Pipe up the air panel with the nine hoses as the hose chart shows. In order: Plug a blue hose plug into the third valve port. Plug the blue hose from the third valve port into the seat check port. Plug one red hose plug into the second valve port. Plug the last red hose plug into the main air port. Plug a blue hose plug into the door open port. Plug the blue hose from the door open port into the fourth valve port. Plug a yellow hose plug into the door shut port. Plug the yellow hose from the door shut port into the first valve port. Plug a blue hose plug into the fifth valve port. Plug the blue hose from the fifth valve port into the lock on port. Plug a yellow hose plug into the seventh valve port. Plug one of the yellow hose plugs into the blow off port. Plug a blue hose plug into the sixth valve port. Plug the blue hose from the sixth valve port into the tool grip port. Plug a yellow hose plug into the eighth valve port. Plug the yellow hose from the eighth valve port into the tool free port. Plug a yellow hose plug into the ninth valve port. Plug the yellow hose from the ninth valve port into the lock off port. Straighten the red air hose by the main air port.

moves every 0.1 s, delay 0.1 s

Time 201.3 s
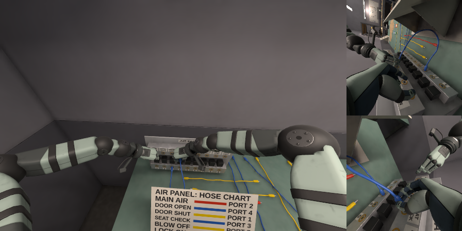C534 R511639344506595531400505506008t512529604i520549605m506549605r491536547e574549291 L474635343505586550400500509016t512481604i513440606m505464562r491466555e395569284

hold
hold
hold
R502499498
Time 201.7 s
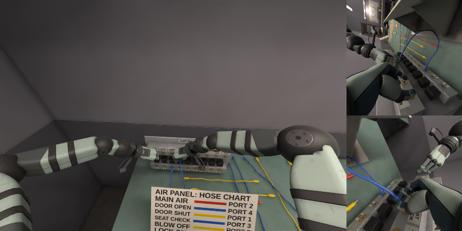C534 R511640344507595531400505506008t512529604i520549605m506549605r491536547e574549291 L474635343505587550400500509016t512481604i513440606m505464562r491466555e395569284

R503499498t502512496m499494498
hold
hold
hold
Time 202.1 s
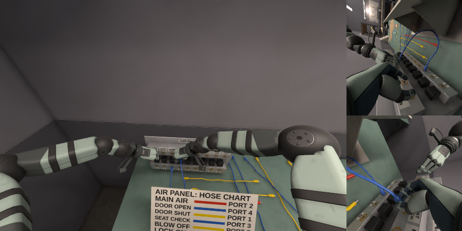C534 R511640344507595531400505506007t512529604i520549605m505549605r491536547e574549291 L474635343505586550400500509016t512481604i513440606m505464562r491466555e395569284

hold
hold
hold
hold
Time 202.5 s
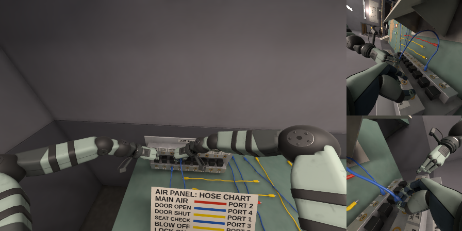C534 R511639344507595531400505506007t512529604i520549605m505549605r491536547e575549291 L474635343505587550400500509016t512481604i513440606m505464562r491466555e395569284

hold
hold
hold
hold
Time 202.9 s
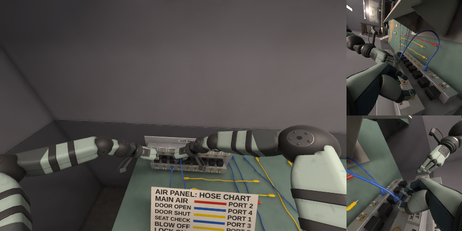C534 R511639344507595531400505506007t512530604i520549605m505549605r491536547e575549291 L474635343505586550400500509016t512481604i513440606m505464562r491466555e395569284

Rt503511497m500493497
hold
hold
Rt500505498i500498500
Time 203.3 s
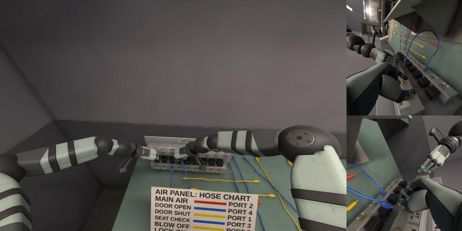C534 R511639344507595531400505506000t514537602i519546603m505544603r491536547e575549291 L474635343505586550400500509016t512481604i513440606m505464562r491466555e395569284

Rt498493502i501504502m500503502r500498506
Rt498496503i501501502m500500503r500498508
Rt499498502i500498501m500499502
Ri500496500m500497500r500500504
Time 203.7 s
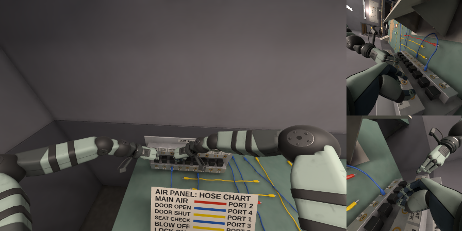C534 R511639344507595531400505506001t513533604i520548605m505545605r492534553e575549291 L474635343505586550400500509016t512481604i513440606m505464562r491466555e395569284

Rt500504500i500494500m500497500
Rt500505499i500498499m500497499
Rt501510497i499496498m499495498r500500498
Rt501513496i498494497m499494497
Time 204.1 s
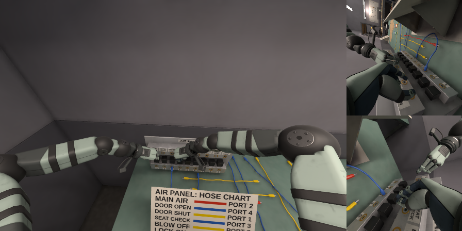C534 R511639344507595531400505506000t513535605i520543606m506542606r492534555e575549291 L474635343505586550400500509016t512481604i513440606m505464562r491466555e395569284

Rt501510497i499496498r500500497
Rm500496498r500500498
Rt501506498i500499499m500498499r500500498
Rr500501498
Rt501506498m500498499r500501500
hold
Rt501507498r500500501
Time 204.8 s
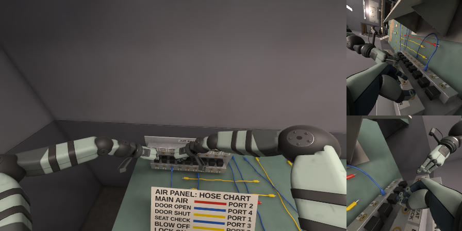C534 R511639344507595531400505506000t512536605i520540605m505542605r492535552e575549291 L474635343505586550400500509016t512481604i513440606m505464562r491466555e395569284

hold
Rt501506498
Ri500500499m500498499r500500501
Rt501505498
Rt501506498
Rt501507498m500497499
Rt501508497i499499499m500497498r500500499
hold
Rt501506498m499498498
Rt501509497m499497498
Rt501510497i500498499m499496498r500500499
Rt501511496i499497498r500500498
Rt502510497i499498499
Rt501508497i499498499
hold
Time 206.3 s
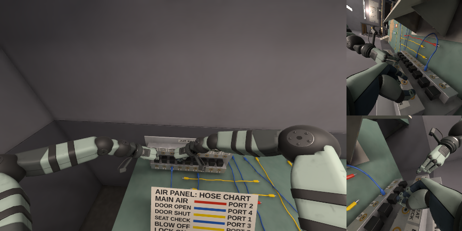C534 R511639344507595531400505506000t512536605i519540605m505542605r492535550e575549291 L474635343505586550400500509016t512481604i513440606m505464562r491466555e395569284

Rt501507498i500499500m500497499
Rt502508497i500498499r500500501
hold
Rt501507498i500498499
Rt501510496i499496498m500495497r500500499
Rt501511496i498495498m500494497r500501498
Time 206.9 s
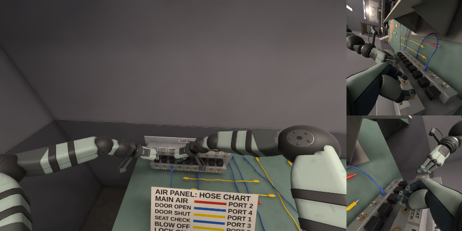C534 R511639344507595531400505506000t513538604i520542605m505542605r492535551e575549291 L474635343505586550400500509016t512481604i513440606m505464562r491466555e395569284

Rt501510496i498496498m500495497
Ri498495498
Rr500500499
Rt501510496
Rr500500499
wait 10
R501500498
R503502498t500507497i499497498m499497498
R506505497499501501500t500495500i501506500m499506500r500499503
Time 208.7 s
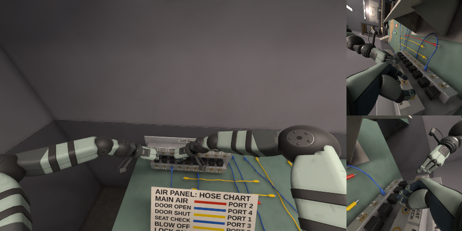C534 R511640343507595531400505506000t513538604i520543605m506542605r492536548e575549291 L474635343505587550400500509016t512481604i513440606m505464562r491466555e395569284

R509508497498501501500t500484501i502515501m500515501r500498506
R512511496497502501500t500481501i501515501m500515500r500499507
R514515495496502501500i500513500m500514500
R516518494495502502500i499507500e512516502
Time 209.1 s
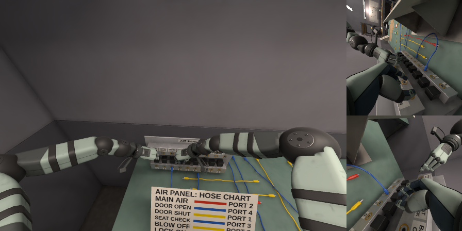C534 R514643343506596528400504508014t513527605i521554606m506553606r492534553e577551291 L474635343505586550400500509016t512481604i513440606m505464562r491466555e395569284

R517519494495503502500i499503499r500500501
R516519494495503502500
R516518494495503502500
R516518495495503502500
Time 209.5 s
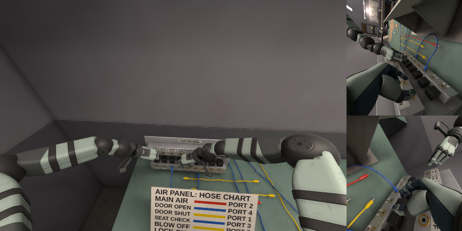C534 R521652340504598520401502512029t513519605i520560605m505561605r492534556e582558292 L474635343505587550400500509016t512481604i513440606m505464562r491466555e395569284

R516519496495503501500
R515520496495502501500
R515520497496502502500
R516520497496503502500
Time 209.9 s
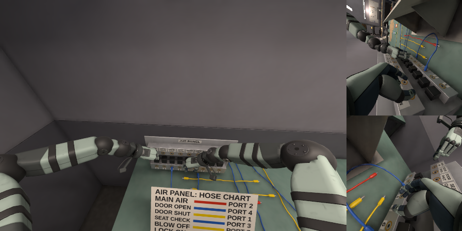C534 R527659339503599513401501515029t513519605i520560605m505561605r492534556e584563292 L474635343505586550400500509016t512481604i513440606m505464562r491466555e395569284

R516520497
R516520496
R516520496
R517521497
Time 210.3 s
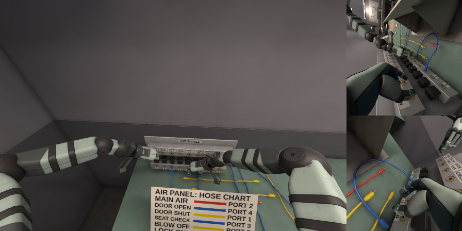C534 R534669338502600509402500517029t513519605i520560605m505561605r492534556e588571292 L474635343505586550400500509016t512481604i513440606m505464562r491466555e395569284

R515521498500500500500
R512521497
R509522497e501522500
R505522499 Le502500502
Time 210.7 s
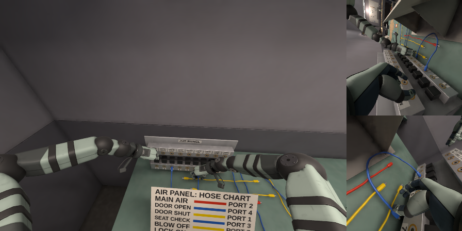C534 R540678337502600509402500517029t513519605i520560605m505561605r492534556e589576292 L474635343505586550400500509016t512481604i513440606m505464562r491466555e395569284

R502520499
R500516500
R500516497
R501509499
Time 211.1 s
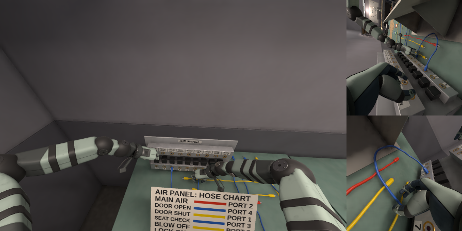C534 R541687337502600509402500517029t513519605i520560605m505561605r492534556e587584292 L474635343505587550400500509016t512481604i513440606m505464562r491466555e395569284

R501504499
hold
hold
hold
hold
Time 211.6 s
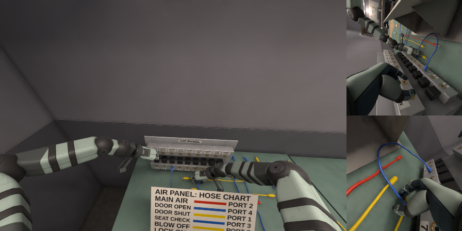C534 R541689337502600509402500517029t513519605i520560605m505561605r492534556e587586292 L474635343505586550400500509016t512481604i513440606m505464562r491466555e395569284

hold
R499499499
hold
R500499499
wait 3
R501499499
R502499499
R504500499500501500500
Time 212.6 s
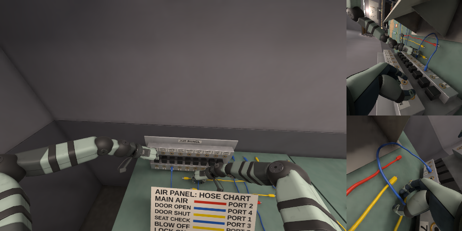C534 R541689337502600509402500517029t513519605i520560605m505561605r492534556e587586292 L474635343505587550400500509016t512481604i513440606m505464562r491466555e395569284

R505500498
R505499498500501500500
R506499498500501500500
R506499498500502500500
